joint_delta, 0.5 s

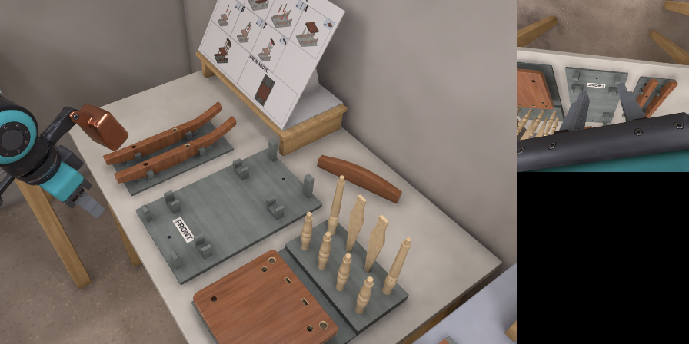R joints 12 -5 111 -3 56 -1, 649 -141 907, 28 -11 -95, 19 98 -6, 44. Base. Camera 337 -621 1514, 61 30 -73, 44 -90 0

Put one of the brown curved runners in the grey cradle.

R424567513348296774500 B500500500
